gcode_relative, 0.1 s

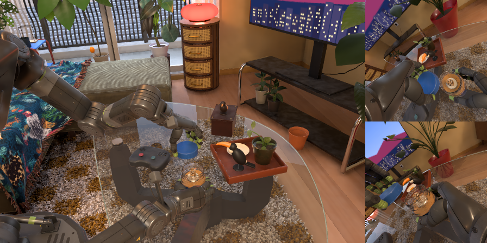R 613 86 59, 17 93 -34, 98 -17 1, 69, tips 15 6 125, 21 90 126, 4 90 126, -12 90 122, -27 86 110. L 603 141 150, 0 0 -100, -90 -43 0, 65, tips 14 -9 124, 22 -88 125, 4 -89 125, -12 -82 122, -27 -84 109. Camera 541 -584 680, 7 86 -51, 99 -12 -6

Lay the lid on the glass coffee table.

T1 G91 G1 X-0.1 Y0.8 Z-0.1 A0.0 B0.0 C0.0 S53.9
T2 G91 G1 X-1.5 Y10.5 Z-15.7 A-0.1 B0.0 C-1.8 S50.1
